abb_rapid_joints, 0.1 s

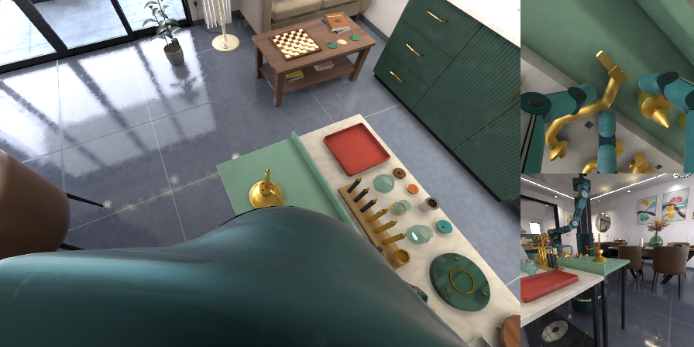R joints 75 16 58 31 -96 50, 223 -315 804, 1 -5 -100, -63 -78 3, 42, tips 0 -21 153, 38 22 152, -19 11 153. Torso joints 825. Base. Camera 91 18 1701, 44 13 -89, 28 -96 0
MoveAbsJ [74.8,16.1,58.0,31.3,-96.3,50.5], vmax, fine, tool0;
g_MoveTo 41.6;
Set_thumb [0.0,-21.3,152.7];
Set_index [38.2,22.0,152.4];
Set_middle [-19.0,11.0,152.9];
Set_torso [825.4];
Set_base [0.0,0.0,0.0];

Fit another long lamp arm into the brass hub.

MoveAbsJ [73.4,16.6,57.8,29.6,-96.0,51.4], vmax, fine, tool0;
g_MoveTo 41.8;
Set_thumb [0.0,-21.4,152.7];
Set_index [38.9,22.3,152.4];
Set_middle [-18.3,11.2,152.8];
